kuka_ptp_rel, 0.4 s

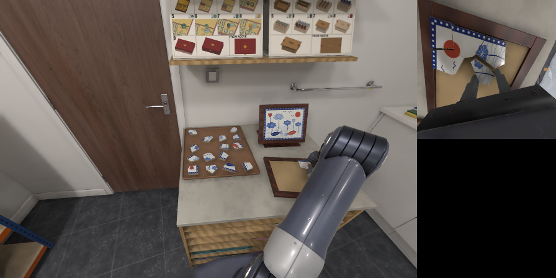R joints 47 54 59 0 67 19, 449 -421 869, 0 0 -100, -92 -40 0, 39. Torso joints 455. Base. Camera 26 144 1492, 77 -7 -63, -10 -100 0

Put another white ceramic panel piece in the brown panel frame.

PTP_REL {A1 0.23, A2 0.72, A3 -0.01, A4 0.00, A5 -0.71, A6 -0.22}
GRIP(28.6)
